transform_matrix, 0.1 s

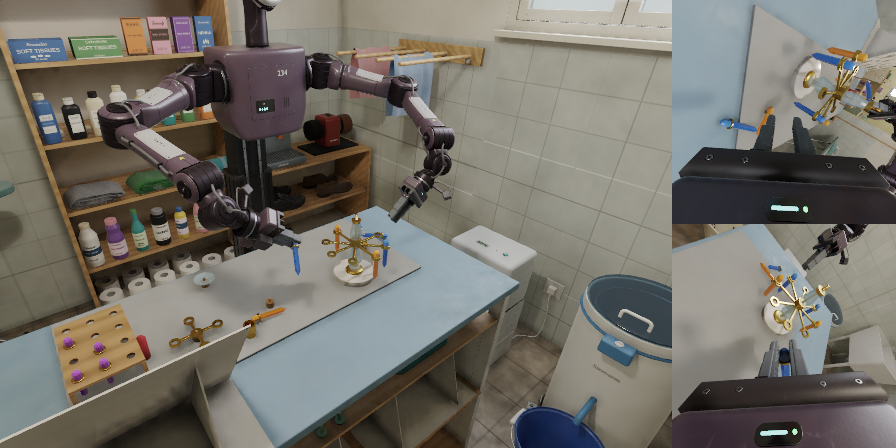R 569 -218 998, 11 81 -58, 63 40 67, 14. L 554 152 939, -9 -73 -68, 20 -68 71, 25. Base. Camera 1290 -660 1521, -68 54 -49, 62 79 1
right matrix: -0.772 0.627 0.106 0.569 0.433 0.397 0.809 -0.218 0.465 0.670 -0.578 0.998; gripper: 0.014
left matrix: 0.977 0.196 -0.089 0.554 0.070 -0.678 -0.732 0.152 -0.204 0.708 -0.676 0.939; gripper: 0.025
base: 0.000 0.000 0.000

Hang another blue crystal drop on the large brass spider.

right matrix: -0.532 0.838 0.120 0.600 0.415 0.135 0.900 -0.171 0.738 0.529 -0.419 1.022; gripper: 0.007
left matrix: 0.840 0.524 -0.138 0.533 0.335 -0.702 -0.628 0.174 -0.426 0.481 -0.766 0.926
